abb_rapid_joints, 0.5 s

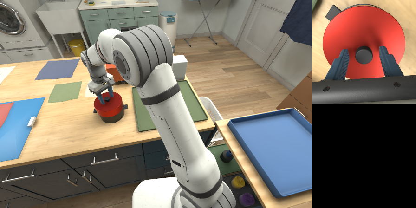R joints -35 33 87 0 60 -14, 540 341 126, 0 0 -100, -76 64 0, 50. Torso joints 455. Camera 3 143 645, 67 -7 -74, -10 -100 0
MoveAbsJ [-35.4,32.8,87.0,0.0,60.3,-14.5], vmax, fine, tool0;
g_MoveTo 49.9;
Set_torso [454.9];

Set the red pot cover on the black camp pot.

MoveAbsJ [-35.7,23.1,89.4,-0.1,67.4,-14.1], vmax, fine, tool0;
g_MoveTo 102.2;
